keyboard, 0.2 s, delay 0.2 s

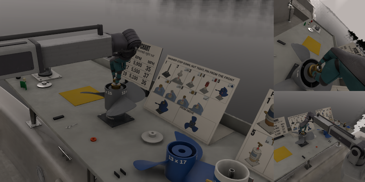R -78 447 1176, 0 100 0, -45 0 89, 5, tips 18 28 122, 15 66 123, 7 32 73, -8 28 66, -17 31 57. Base. Camera 1470, 1 39 92, 100 -4 0

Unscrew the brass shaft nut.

> e23 z3 thumb 0 -1 0 index 0 2 0
